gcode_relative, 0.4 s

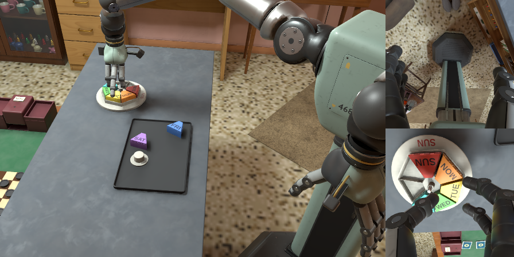R 268 -783 104, 1 0 -100, 74 68 1, 111, tips 0 -25 145, 23 27 146, 0 103 128, -23 26 147. L 406 63 315, 0 0 -100, 0 -100 0, 126, tips 0 76 145, 23 -74 147, 0 -74 147, -23 -74 147. Base. Camera 852 140 836, -54 -51 -67, -71 70 4

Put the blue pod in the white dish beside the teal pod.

T1 G91 G1 X-13.5 Y77.0 Z2.6 A-0.2 B0.2 C8.9 S110.9
